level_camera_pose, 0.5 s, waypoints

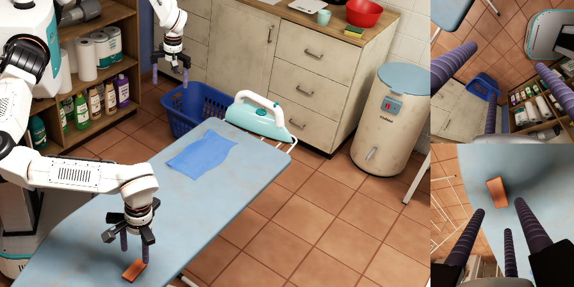R -120 999 773, 0 100 0, -100 0 1, 64. L -91 937 1525, 0 100 0, -93 0 -37, 116. Camera 1950, 5 63 78, 100 -8 0
R470750443500600500400500501064 L477734631500600500407500463116

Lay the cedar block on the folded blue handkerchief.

R469755440500600500400500501064
